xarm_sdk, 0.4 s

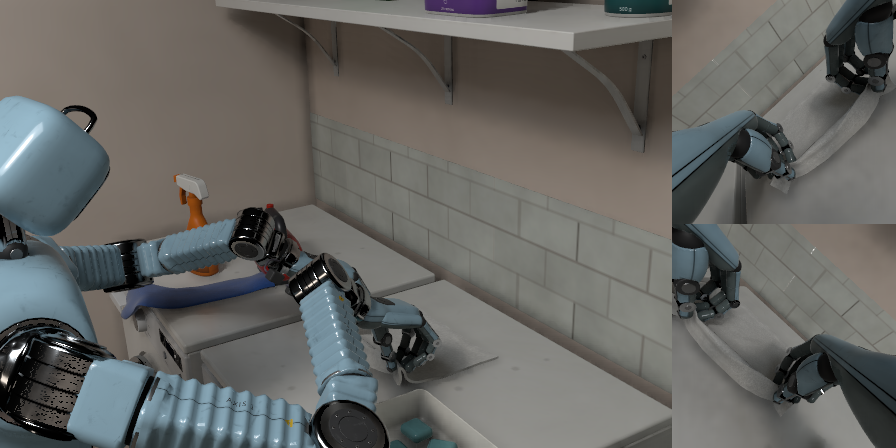R 611 -21 44, -4 0 -100, 99 14 -4, 1, tips 16 77 127, 25 94 127, 7 96 127, -11 91 122, -28 93 106. L 610 156 43, -4 1 -100, -99 14 4, 1, tips 16 -77 127, 25 -94 128, 6 -95 127, -11 -90 122, -28 -93 106. Camera 22 -982 695, 43 84 -34, 88 -47 -6
right.set_servo_cartesian([611.2, -20.6, 44.4, -177.8, -0.1, 98.0])
right.set_gripper_position(10)
right.move_thumb(15.8, 77.5, 126.9)
right.move_index(25.1, 94.5, 127.3)
right.move_middle(6.8, 96.0, 127.0)
right.move_ring(-11.1, 90.5, 122.5)
right.move_little(-27.8, 93.0, 106.4)
left.set_servo_cartesian([609.5, 155.8, 43.2, 177.8, 0.1, -98.2])
left.set_gripper_position(10)
left.move_thumb(16.1, -76.7, 127.1)
left.move_index(25.4, -94.0, 127.7)
left.move_middle(6.4, -95.0, 127.2)
left.move_ring(-11.1, -90.1, 122.3)
left.move_little(-27.7, -93.0, 106.4)

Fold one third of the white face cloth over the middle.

right.set_servo_cartesian([606.5, -21.4, 47.6, -177.0, -0.1, 98.0])
right.set_gripper_position(0)
right.move_thumb(16.9, 86.1, 125.0)
right.move_index(24.0, 90.0, 126.4)
right.move_middle(6.6, 93.5, 126.8)
right.move_little(-27.7, 92.8, 106.3)
left.set_servo_cartesian([604.4, 156.1, 47.8, 176.7, 0.2, -98.2])
left.set_gripper_position(0)
left.move_thumb(17.0, -86.2, 124.8)
left.move_index(24.2, -89.2, 126.8)
left.move_middle(5.9, -92.6, 127.1)
left.move_ring(-11.1, -90.0, 122.3)
left.move_little(-27.7, -92.9, 106.3)
